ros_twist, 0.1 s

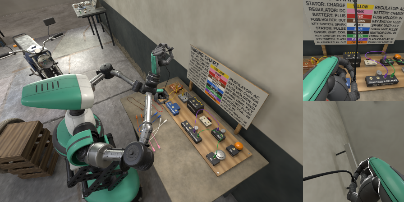R 585 -115 624, 87 -22 45, -26 57 78, 1, tips 18 35 106, 19 57 108, 6 45 63, -10 42 56, -22 42 51. L 570 -61 211, 17 -62 -76, -98 -19 -7, 1, tips 17 -35 106, 21 -56 109, 6 -45 62, -10 -43 56, -22 -42 51. Base. Camera 223 -692 984, 26 65 -72, 89 -45 -8

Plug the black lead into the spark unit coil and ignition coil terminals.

right_twist: {linear: {x: 0.017, y: 0.024, z: -0.106}, angular: {x: 0.52, y: 0.20, z: 0.01}}
right_gripper: {position: 0.000}
right_thumb: {thumb_x: 0.000, thumb_y: 0.000, thumb_z: 0.000}
right_index: {index_x: 0.000, index_y: 0.000, index_z: 0.000}
right_middle: {middle_x: 0.000, middle_y: 0.000, middle_z: 0.000}
right_ring: {ring_x: 0.000, ring_y: 0.000, ring_z: 0.000}
right_little: {little_x: 0.000, little_y: 0.000, little_z: 0.000}
left_twist: {linear: {x: 0.031, y: 0.123, z: -0.043}, angular: {x: -0.04, y: 0.00, z: 0.15}}
left_gripper: {position: 0.000}
left_thumb: {thumb_x: 0.000, thumb_y: 0.000, thumb_z: 0.000}
left_index: {index_x: 0.000, index_y: 0.000, index_z: 0.000}
left_middle: {middle_x: 0.000, middle_y: 0.000, middle_z: 0.000}
left_ring: {ring_x: 0.000, ring_y: 0.000, ring_z: 0.000}
left_little: {little_x: 0.000, little_y: 0.000, little_z: 0.000}
cmd_vel: {linear: {x: 0.000, y: 0.000}, angular: {z: 0.00}}
